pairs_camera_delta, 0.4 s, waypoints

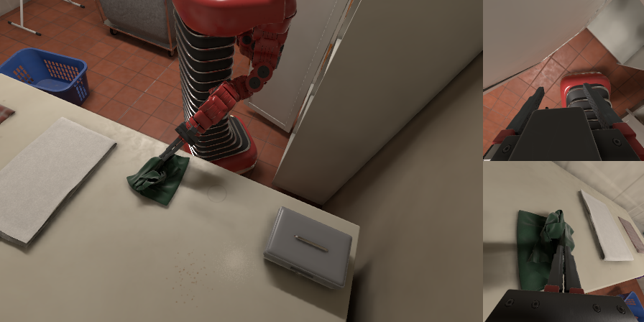R -271 -16 895, -74 66 15, -67 -72 -17, 2. L 207 -650 1679, -12 52 84, 38 81 -45, 80. Camera 1750, 12 -52 -84

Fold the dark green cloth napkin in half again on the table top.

R: position x=-20 y=+11 z=+36 rotation rx=-8.3 ry=+5.6 rz=-3.8 grip=+1 | L: position x=+0 y=+0 z=+0 rotation rx=-0.1 ry=+0.0 rz=+0.0
